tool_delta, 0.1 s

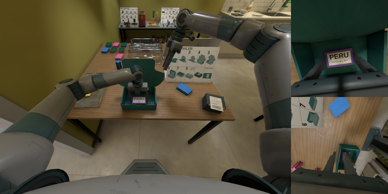R 131 372 571, -26 96 -10, 1 -10 -99, 30. L -50 598 465, 0 100 1, 100 0 1, 108. Base. Head 0 50. Camera 1400, 0 77 64, 100 0 0

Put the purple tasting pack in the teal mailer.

R500500500500500500500 L500499501500500500490 B500500500
